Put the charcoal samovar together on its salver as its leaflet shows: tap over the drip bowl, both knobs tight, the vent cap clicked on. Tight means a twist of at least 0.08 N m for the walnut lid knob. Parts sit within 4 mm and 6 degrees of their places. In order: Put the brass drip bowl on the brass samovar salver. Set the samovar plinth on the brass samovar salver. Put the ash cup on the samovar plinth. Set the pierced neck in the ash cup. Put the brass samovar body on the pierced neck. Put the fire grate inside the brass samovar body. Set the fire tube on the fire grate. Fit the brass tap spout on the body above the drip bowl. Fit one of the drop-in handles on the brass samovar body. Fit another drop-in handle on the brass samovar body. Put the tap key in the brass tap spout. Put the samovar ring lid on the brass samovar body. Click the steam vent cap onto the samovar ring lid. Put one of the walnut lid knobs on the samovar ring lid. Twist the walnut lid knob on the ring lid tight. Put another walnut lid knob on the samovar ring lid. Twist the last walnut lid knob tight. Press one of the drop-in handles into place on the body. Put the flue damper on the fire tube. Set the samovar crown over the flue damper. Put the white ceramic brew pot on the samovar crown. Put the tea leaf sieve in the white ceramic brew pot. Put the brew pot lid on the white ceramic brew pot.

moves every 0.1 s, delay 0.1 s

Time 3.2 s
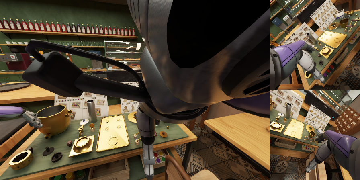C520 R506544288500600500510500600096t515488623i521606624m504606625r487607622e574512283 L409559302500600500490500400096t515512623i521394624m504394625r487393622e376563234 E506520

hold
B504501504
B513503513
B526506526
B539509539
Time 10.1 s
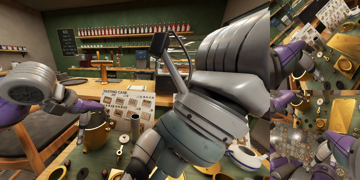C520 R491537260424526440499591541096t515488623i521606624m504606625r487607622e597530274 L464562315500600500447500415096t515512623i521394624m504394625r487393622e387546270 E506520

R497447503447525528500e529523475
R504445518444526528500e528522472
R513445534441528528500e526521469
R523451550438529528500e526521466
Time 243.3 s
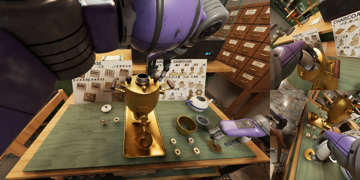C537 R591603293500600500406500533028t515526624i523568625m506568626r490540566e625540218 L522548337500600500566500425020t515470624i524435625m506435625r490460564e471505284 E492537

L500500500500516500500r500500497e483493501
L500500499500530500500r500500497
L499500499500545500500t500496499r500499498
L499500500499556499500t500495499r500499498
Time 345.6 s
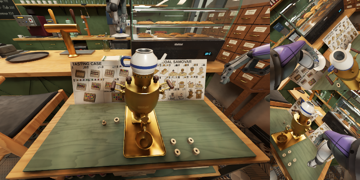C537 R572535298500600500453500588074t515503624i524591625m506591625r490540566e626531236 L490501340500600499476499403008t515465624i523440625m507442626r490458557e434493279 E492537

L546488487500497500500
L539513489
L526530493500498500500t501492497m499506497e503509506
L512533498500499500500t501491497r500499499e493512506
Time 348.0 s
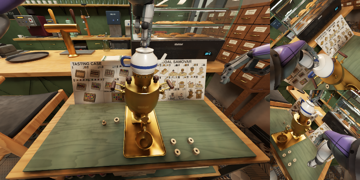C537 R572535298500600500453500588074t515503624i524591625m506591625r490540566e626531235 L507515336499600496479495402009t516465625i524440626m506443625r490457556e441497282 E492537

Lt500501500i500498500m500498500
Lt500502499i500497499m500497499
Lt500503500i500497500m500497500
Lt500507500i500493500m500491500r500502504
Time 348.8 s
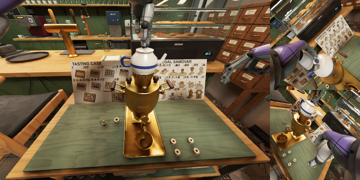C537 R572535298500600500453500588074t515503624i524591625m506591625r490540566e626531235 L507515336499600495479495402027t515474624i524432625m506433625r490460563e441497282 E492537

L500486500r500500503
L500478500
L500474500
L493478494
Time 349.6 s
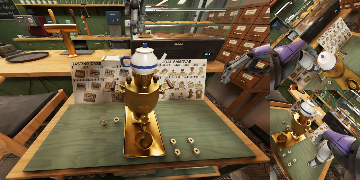C537 R572535298500600500453500588074t515503624i524591625m506591625r490540566e626531235 L496507328499600497476497403027t515474624i524432625m507432625r490460566e430494278 E492537

L460523469500503500500
L460523470500503500500
L460523470500504500500
L459524470500504500500
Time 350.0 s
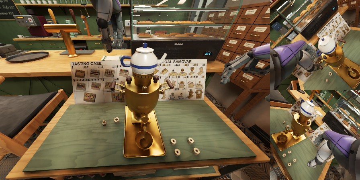C537 R572535298500600500453500588074t515503624i524591625m506591625r490540566e626531235 L480516315499600499472498404027t515474624i524432625m507432625r490460566e409503272 E492537

L460524470500503500500e454521470
L460523470500503500500
L459523470499504500500
L459523470499504500500
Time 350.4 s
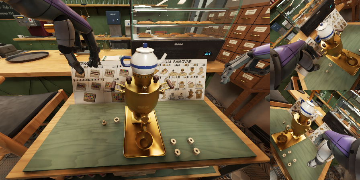C537 R572535298500600500453500588074t515503624i524591625m506591625r490540566e626531235 L463526303500600500467499406027t515474624i524432625m507432625r490460566e391512258 E492537

L461522471500503500500
L467519475500503500500
L474515480
L484509488500501500500
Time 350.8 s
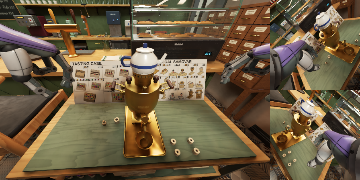C537 R572535298500600500453500588074t515503624i524591625m506591625r490540566e626531236 L449534293500600500463500407027t515474624i524432625m507432625r490460566e380521242 E492537

L493504495
hold
L500500501
hold
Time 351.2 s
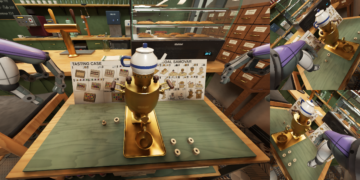C537 R572535298500600500453500588074t515503624i524591625m506591625r490540566e626531235 L447535291500600500463500407027t515474624i524432625m507432625r490460566e379522238 E492537

hold
hold
hold
hold
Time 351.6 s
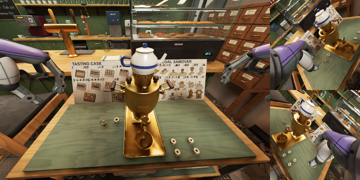C537 R572535298500600500453500588074t515503624i524591625m506591625r490540566e626531235 L447535291500600500463500407027t515474624i524432625m507432625r490460566e379522239 E492537

hold
hold
hold
hold
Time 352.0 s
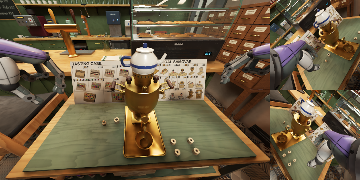C537 R572535298500600500453500588074t515503624i524591625m506591625r490540566e626531236 L447535291500600500463500407027t515474624i524432625m507432625r490460566e379522239 E492537

done
